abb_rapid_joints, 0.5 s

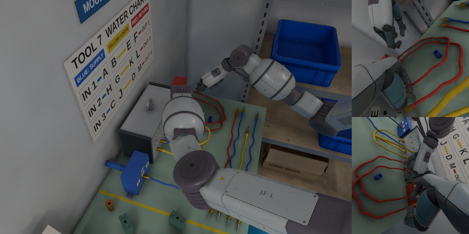R joints 10 31 17 102 47 -74 -66, 604 -530 108, 31 -34 -89, 67 74 -5, 12, tips 24 35 133, 26 81 135, 9 54 93. L joints 70 -8 -89 55 65 -43 -26, 674 -364 43, 25 8 -96, -8 99 7, 0, tips 27 -44 133, 27 -69 136, 9 -54 84. Torso joints 570. Base. Camera 340 441 961, 28 -62 -73, -91 -40 0
T_ROB_R: MoveAbsJ [10.2,31.0,17.3,101.6,47.2,-73.7,-65.7], vmax, fine, tool0;
T_ROB_R: g_MoveTo 11.9;
T_ROB_R: Set_thumb [24.2,35.2,132.7];
T_ROB_R: Set_index [25.8,81.1,135.1];
T_ROB_R: Set_middle [8.9,53.9,92.7];
T_ROB_L: MoveAbsJ [69.6,-7.9,-89.0,54.9,65.4,-43.0,-25.8], vmax, fine, tool0;
T_ROB_L: g_MoveTo 0.0;
T_ROB_L: Set_thumb [26.5,-44.0,133.2];
T_ROB_L: Set_index [27.2,-69.2,135.5];
T_ROB_L: Set_middle [9.0,-53.7,84.3];
Set_torso [569.8];
Set_base [0.0,0.0,0.0];

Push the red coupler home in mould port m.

T_ROB_R: MoveAbsJ [10.5,30.9,16.9,100.9,47.0,-73.6,-65.8], vmax, fine, tool0;
T_ROB_R: g_MoveTo 12.2;
T_ROB_R: Set_thumb [24.2,35.1,132.7];
T_ROB_R: Set_index [25.7,81.7,134.7];
T_ROB_R: Set_middle [8.9,53.9,92.9];
T_ROB_L: MoveAbsJ [69.3,-9.6,-87.6,49.4,68.6,-42.4,-31.4], vmax, fine, tool0;
T_ROB_L: Set_thumb [25.1,-53.4,129.1];
T_ROB_L: Set_index [29.0,-60.8,130.8];
T_ROB_L: Set_middle [9.0,-54.3,79.9];
